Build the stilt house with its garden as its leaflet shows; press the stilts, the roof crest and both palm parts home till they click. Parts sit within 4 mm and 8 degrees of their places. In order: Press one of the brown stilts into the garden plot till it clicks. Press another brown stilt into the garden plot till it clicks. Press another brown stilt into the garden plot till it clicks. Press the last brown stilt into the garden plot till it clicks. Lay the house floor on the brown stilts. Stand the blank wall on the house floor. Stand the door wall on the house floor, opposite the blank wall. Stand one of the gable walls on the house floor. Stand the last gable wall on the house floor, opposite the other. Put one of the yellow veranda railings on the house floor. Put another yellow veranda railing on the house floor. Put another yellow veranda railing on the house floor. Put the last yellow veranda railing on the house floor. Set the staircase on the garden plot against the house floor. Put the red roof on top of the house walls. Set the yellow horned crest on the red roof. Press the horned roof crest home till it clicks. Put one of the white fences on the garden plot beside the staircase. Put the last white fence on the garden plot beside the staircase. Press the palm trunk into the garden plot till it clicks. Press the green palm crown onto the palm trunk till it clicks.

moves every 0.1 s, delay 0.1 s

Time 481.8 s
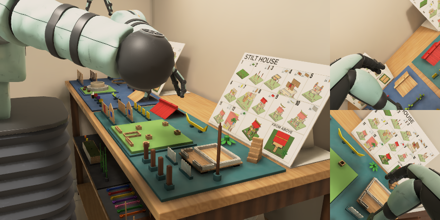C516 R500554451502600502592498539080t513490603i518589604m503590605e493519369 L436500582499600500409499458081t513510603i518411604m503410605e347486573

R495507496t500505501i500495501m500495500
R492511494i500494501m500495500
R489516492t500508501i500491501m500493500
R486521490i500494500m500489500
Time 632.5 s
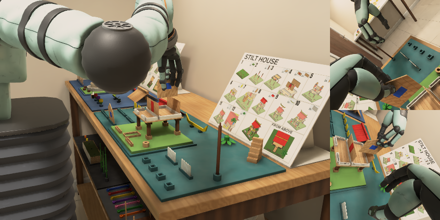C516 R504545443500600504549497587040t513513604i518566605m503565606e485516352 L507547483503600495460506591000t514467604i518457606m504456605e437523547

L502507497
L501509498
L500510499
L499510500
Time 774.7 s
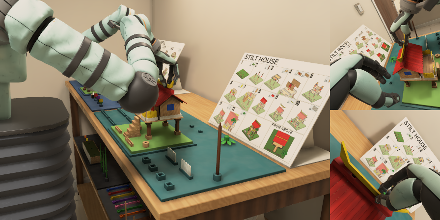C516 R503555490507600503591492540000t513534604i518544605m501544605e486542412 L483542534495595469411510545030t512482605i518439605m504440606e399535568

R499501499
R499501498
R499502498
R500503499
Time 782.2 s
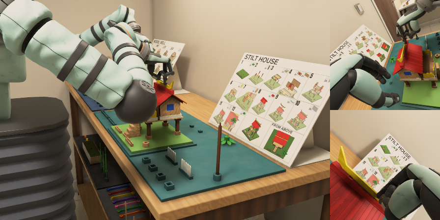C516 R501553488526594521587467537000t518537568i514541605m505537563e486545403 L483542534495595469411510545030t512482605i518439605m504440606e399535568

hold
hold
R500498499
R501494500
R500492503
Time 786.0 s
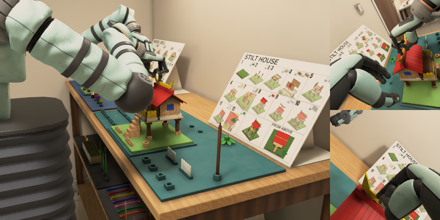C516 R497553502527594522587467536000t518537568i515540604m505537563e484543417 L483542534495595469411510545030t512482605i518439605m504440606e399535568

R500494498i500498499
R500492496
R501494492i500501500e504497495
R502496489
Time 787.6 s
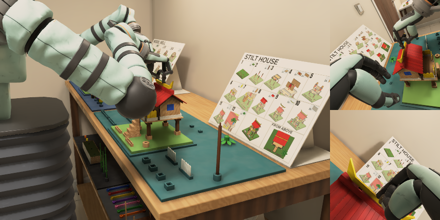C516 R500553495526594521587467537000t518537568i515540605m505537563e486544409 L483542534495595469411510545030t512482605i518439605m504440606e399535569

R500505499
R500506499
hold
R501507499
hold
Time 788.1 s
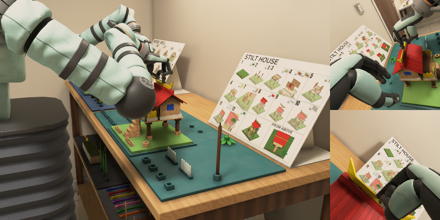C516 R500553495527594522587467536000t518537568i514540604m505537563e486544409 L483542534495595469411510545030t512482605i518439605m504440606e399535568

hold
R500504500
R500501500
R501499499499500501500e502497501
R500496499498500502500
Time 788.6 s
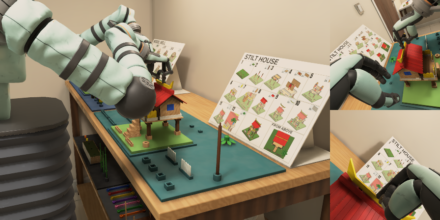C516 R501553495526594521587468537000t518537568i515539604m505537563e486544410 L483542534495595469411510545030t512482605i518439605m504440606e399535568

R499493500496500505500i500501500
R499492501494501508500
R500492502492501510500
R501492503491501510500
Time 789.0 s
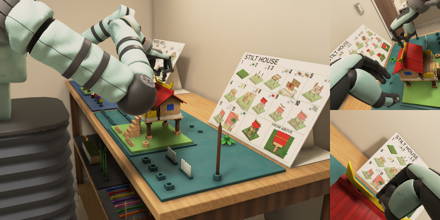C516 R500551495517598514590479538000t518537568i515540604m505537563e485543413 L483542534495595469411510545030t512482605i518439605m504440606e399535569

R500494503493501508500
R500495502495501506500
hold
hold
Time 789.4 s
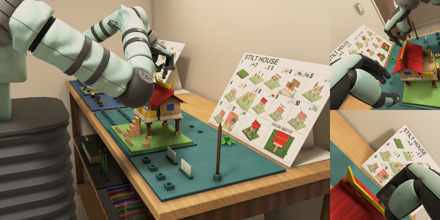C516 R500549497506600504592493538000t518537568i515540604m505537563e484541422 L483542534495595469411510545030t512482605i518439605m504440606e399535569

hold
Rt500501501i500502501
R499499499t499499514i499514503m500500509
Rt497484532i500531503m499512529
Rt496464534i502541500m499531539
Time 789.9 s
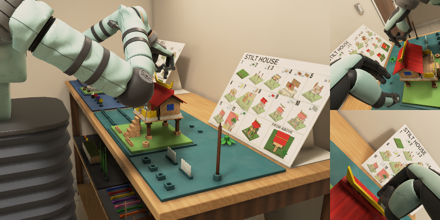C516 R500549497506600504592493538000t517537577i514549607m505536569e484541422 L483542534495595469411510545030t512482605i518439605m504440606e399535569

Rt496456520i504534496m499548530
Rt498468505m500537513
Rt499483498m500522502
Rm500511499
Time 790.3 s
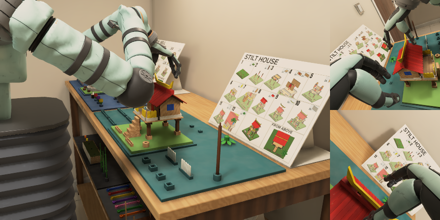C516 R500549497506600504592493538079t513493604i517585606m504584606e484541422 L483542534495595469411510545030t512482605i518439605m504440606e399535569

Rt500497499m500506500
hold
hold
R499500498t500506501i501500500m500498500
R499502498t500512501i500494500m500492500
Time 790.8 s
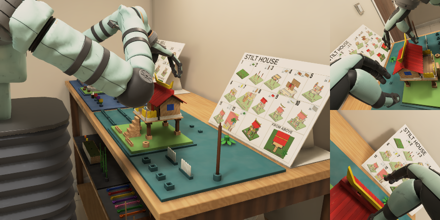C516 R500549497506600504592493538080t513490603i517585605m504590605e484541422 L483542534495595469411510545030t512482605i518439605m504440606e399535569

R499504498500501500500t500515501i500491500m500489500
R499506499t500513500i500492499m500488500
R498506499500500500500t500512500i500492499m500488500
R498505498t500513500i500490500m500488500
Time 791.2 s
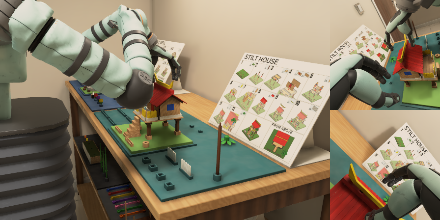C516 R500552497506600504593493537060t513505605i518576606m504579605e483542421 L483542534495595469411510545030t512482605i518439605m504440606e399535569

R499504498t500514500i500488500m500488500e503498496
R499503498t500512500i500488500m500488500
R499501498t500503500i500488500m500488500
Rt500503500i500494500m500494500
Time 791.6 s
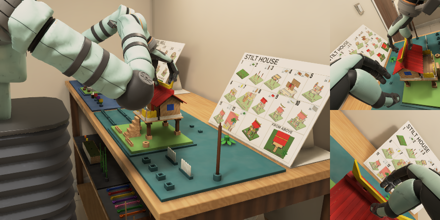C516 R500554496506600504592493538027t513521605i518561605m504562606e484543419 L483542534495595469411510545030t512482605i518439605m504440606e399535569

R500499499t500501500
Rt500505499i500497499m500499499
Rt500501500i500497500m500497500
Ri500499500m500499500
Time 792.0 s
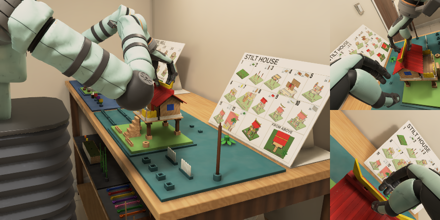C516 R500555496506600504592493538021t513523604i518556605m504557605e484543419 L483542534495595469411510545030t512482605i518439605m504440606e399535569

Rt500504499i500497499m500498499
Rt500502500i500498500m500498500
Ri500499500m500499500
Rt500503499i500498500m500499500
Rt500501500i501500500
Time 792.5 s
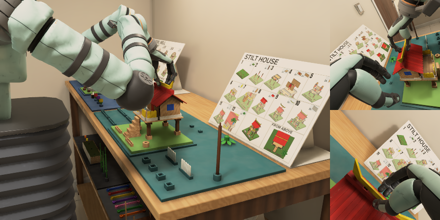C516 R500555496506600504592493538013t513527604i518552605m504554605e484543419 L483542534495595469411510545030t512482605i518439605m504440606e399535569

Rt500504499i500498499m500499499
Rt500500501i500499500m500499500
Rt500503501i500497501m500496501
hold
Rt500505500i500495500m500495500
Rt500506500i500494500m500494500
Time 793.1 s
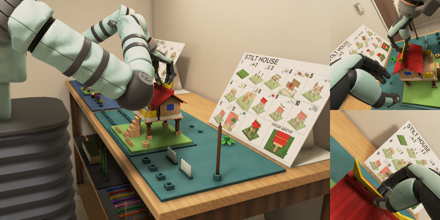C516 R500555496506600504592493538005t513530605i518548606m504549606e484543419 L483542534495595469411510545030t512482605i518439605m504440606e399535569

Rt500505500i500494500m500495500
Rt500501500i500497500m500495500
Rt500505498i499496498m500498499
Rt501508497i499495498m500498498
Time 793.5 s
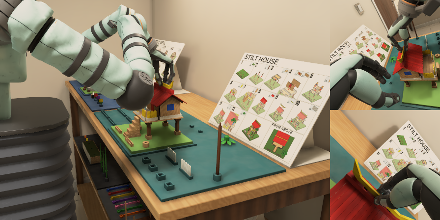C516 R500554496506600504592493538001t513531605i518545606m504546606e484543419 L483542534495595469411510545030t512482605i518439605m504440606e399535569

Ri500497498
Ri500498499
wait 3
R499498498
R499497498
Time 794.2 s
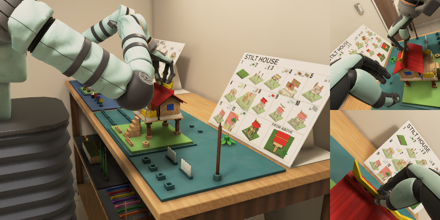C516 R500555496506600504592493538000t513532605i518544606m504545605e484543419 L483542534495595469411510545030t512482605i518439605m504440606e399535569

hold
R499497499
R499497499
hold
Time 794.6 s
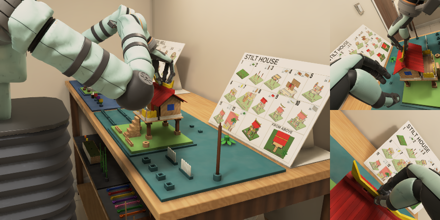C516 R500554496506600504592493538000t513532605i518544606m504546605e484543420 L483542534495595469411510545030t512482605i518439605m504440606e399535569

hold
R500498498500501500500
R500499498500502500500
R499499499500502500500
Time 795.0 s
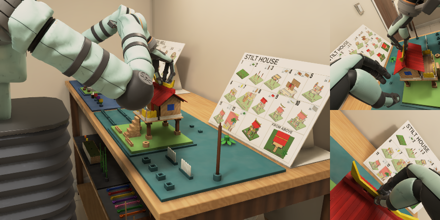C516 R500554496506600504593493537000t512532605i518544606m504546605e484543420 L483542534495595469411510545030t512482605i518439605m504440606e399535569

R499500499500502500500
R499500499500502500500
Rt501506498i500499499
Rt500502500m500499500
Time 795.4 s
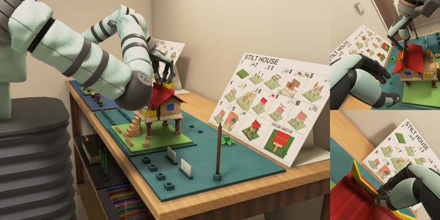C516 R500554497506600504594493534000t512532605i518544606m504546605e483543421 L483542534495595469411510545030t512482605i518439605m504440606e399535569

Rt500499500i500501500m500501500
Rt500499500i500502501m500502500
Rt500499500i500503501m500503500
Rt500498500i500504501m500503500
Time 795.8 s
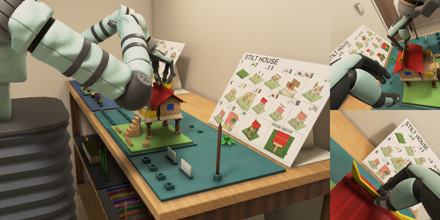C516 R500554497506600504594493534003t512530605i518544606m504547605e483543421 L483542534495595469411510545030t512482605i518439605m504440606e399535569

Rt500495499i500508500m500506500
Ri500510498m500504500
Rt501499499i500507498m500502500
Ri500502499
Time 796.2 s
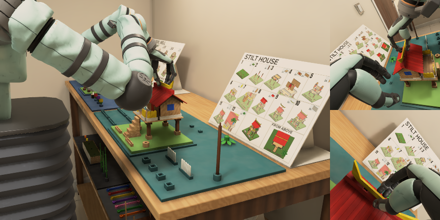C516 R500555497506600504594493534014t512526604i518553605m504552605e483543421 L483542534495595469411510545030t512482605i518439605m504440606e399535569

Rt500498500i500502500m500503500
Rt500495500i500504500m500506500
hold
hold
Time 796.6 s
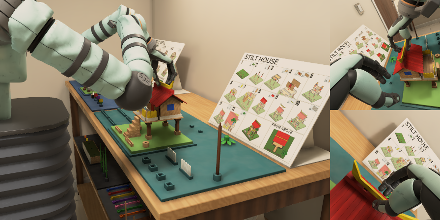C516 R500555497506600504594493534019t512523604i518556605m504556605e483543421 L483542534495595469411510545030t512482605i518439605m504440606e399535569

hold
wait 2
R499494498
R499488498i500501500
R499483498i500500501e506490503
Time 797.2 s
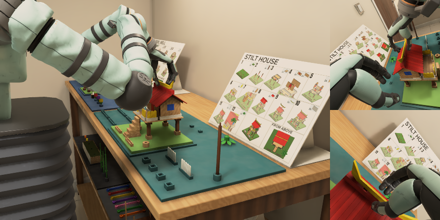C516 R500554496506600504594493534023t512522604i518557605m504558605e483543421 L483542534495595469411510545030t512482605i518439605m504440606e399535569

R498482496e511485500
R496486492i500499500
R493490487
R490495482e505500488
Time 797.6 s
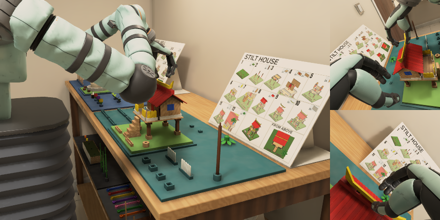C516 R499547494506600504594493534023t512522604i518557605m504558605e485540421 L483542534495595469411510545030t512482605i518439605m504440606e399535568

R488499477e512494479
R488502472m500499500e516489472
R491505468500499500500e518485466
R497507466e516485462
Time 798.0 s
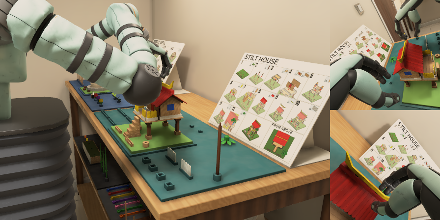C516 R494547486506600504594492534023t512521604i518557605m504558605e489538413 L483542534495595469411510545030t512482605i518439605m504440606e399535568

R504510466e511489460
R508512466499499501500
R511513466
R512513467500499501500
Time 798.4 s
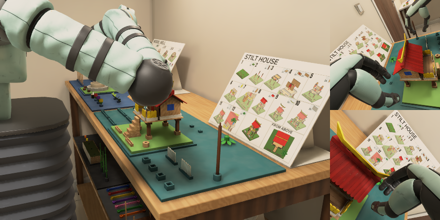C516 R496553470506600504593493536023t512521604i518557605m504557605e492535391 L483542534495595469411510545030t512482605i518439605m504440606e399535569

R512515467500499500500
R511518469
R510520471500499500500
R509524475500499500500
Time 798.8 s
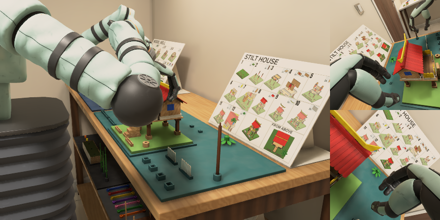C516 R501559457506600505593493537023t512521604i518557605m504557605e488538377 L483542534495595469411510545030t512482605i518439605m504440606e399535569

R508529479500499500500
R506531483t500504500i500497500m500499500
R505531485t500501500i500499500
R503530489500499499500
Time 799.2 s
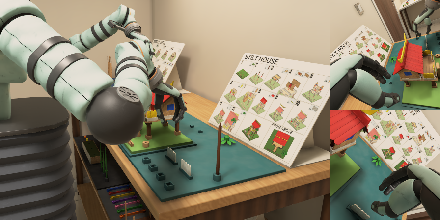C516 R504572448505600505592493538021t513522604i518556605m504557605e481541364 L483542534495595469411510545030t512482605i518439605m504440606e399535569

R502528494i500501500
R501525497t500499500
R499522499m500501500
R499517499e497504501
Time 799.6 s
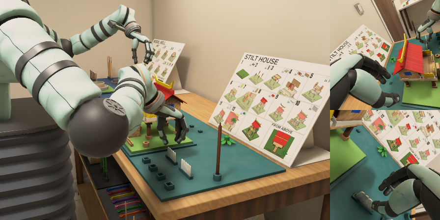C516 R506586445506600505592492539021t512522604i518556605m504556605e475545360 L483542534495595469411510545030t512482605i518439605m504440606e399535569

R499513499
R499509499
R499506500
hold
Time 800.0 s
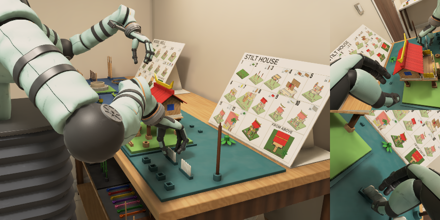C516 R506592445506600505592492539022t512522604i518556605m504557605e474546360 L483542534495595469411510545030t512482605i518439605m504440606e399535569

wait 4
R499499500
hold
hold
R500498500t500502500i500498500m500498500
R500498501499500500500t500503500m500499500
